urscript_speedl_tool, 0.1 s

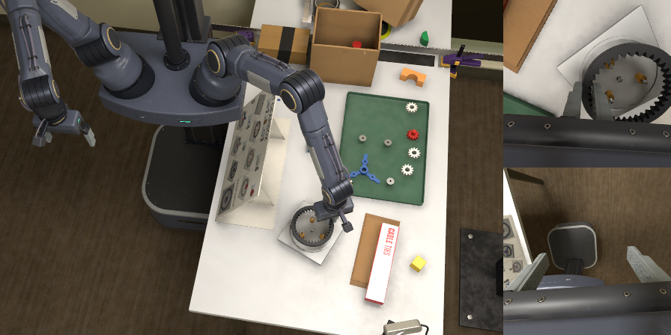R -536 1353 766, 0 100 0, -99 0 13, 110. L 179 1714 667, -1 100 0, -96 -1 -28, 13. Base. Camera 1792, -3 90 44, 100 4 0

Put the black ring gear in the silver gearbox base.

speedl(in_tool([0.000, 0.000, 0.000, 0.00, 0.00, 0.00]), a=5) # right
rq_move(0) # right
speedl(in_tool([-0.001, 0.002, 0.004, 0.00, 0.00, 0.00]), a=5) # left
rq_move(255) # left
set_base([0.000, 0.000, 0.00])
